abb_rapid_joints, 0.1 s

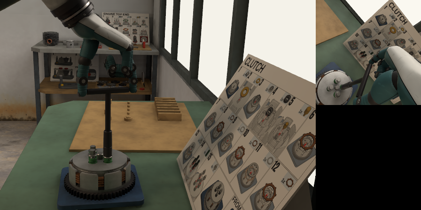R joints 30 22 89 32 -83 -15, 570 -336 1015, 1 0 -100, 96 29 0, 55, tips 15 -1 125, 15 94 126, 6 43 74, -10 40 66, -21 39 60. Torso joints 456. Base. Camera 572 -1003 1175, 13 95 -28, 99 -12 4
MoveAbsJ [30.0,21.7,89.4,31.6,-83.4,-15.0], vmax, fine, tool0;
g_MoveTo 55.4;
Set_thumb [15.4,-1.5,124.8];
Set_index [15.0,94.5,125.5];
Set_middle [6.1,43.5,74.3];
Set_ring [-9.9,40.4,65.9];
Set_little [-21.3,39.3,59.6];
Set_torso [456.2];
Set_base [0.0,0.0,0.0];

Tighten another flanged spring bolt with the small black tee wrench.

g_MoveTo 37.7;
Set_thumb [15.5,8.6,125.6];
Set_index [15.9,83.1,126.3];
Set_middle [6.1,43.5,72.3];
Set_ring [-9.9,40.4,63.9];
Set_little [-21.3,39.3,57.6];
